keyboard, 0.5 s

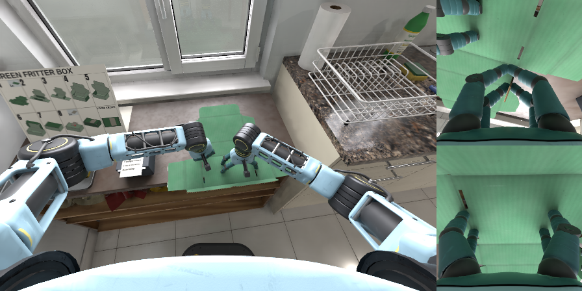R 84 645 336, -2 100 9, -99 -1 -14, 112, tips 19 -71 128, 19 69 129, -19 63 131, -19 -65 131. L -62 608 370, 3 95 32, -93 15 -35, 0, tips 19 2 130, 19 -7 130, -19 -5 131, -19 8 131. Base. Head 0 56. Camera 1399, 0 83 56, 100 0 0

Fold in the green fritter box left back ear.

R> x2 thumb 0 -4 -1 index 0 5 -2 middle 0 7 -2 ring 0 -6 -2 L> d12 f7 s26 q6 l4
